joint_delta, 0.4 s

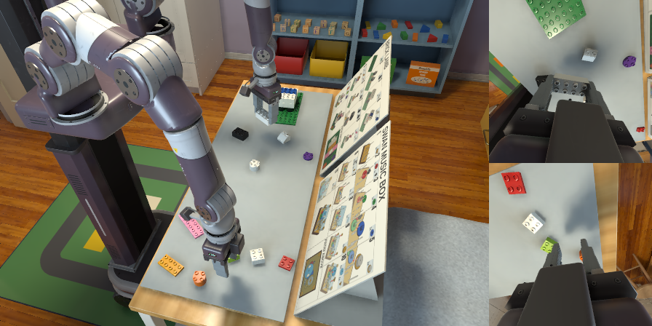R joints 21 51 37 77 0 14 -16, 422 -325 83, 0 0 -100, -9 -100 0, 40. L joints 2 39 41 92 5 8 46, 392 196 116, -1 -1 -100, 79 -61 0, 63. Torso joints 821. Base. Camera 639 -757 873, -24 67 -70, 96 27 -6

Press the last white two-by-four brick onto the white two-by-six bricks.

R500500500500498500502500 L696529448441451584591490 B500500500
